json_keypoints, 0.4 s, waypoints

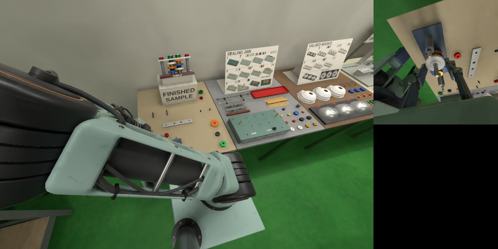R 304 208 97, -1 -35 -94, 100 0 -1, 56. Base. Camera -11 119 704, 54 -13 -83, -23 -97 0
{"arm": {"points": [305.0, 250.3, 209.0, 266.3, 208.3, 96.8, 342.0, 208.5, 96.2]}, "base": [0.0, 0.0, 0.000]}

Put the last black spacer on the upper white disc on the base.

{"arm": {"points": [305.0, 250.3, 211.3, 258.9, 208.3, 99.3, 349.4, 208.5, 98.5]}, "base": [0.1, 0.2, 0.000]}
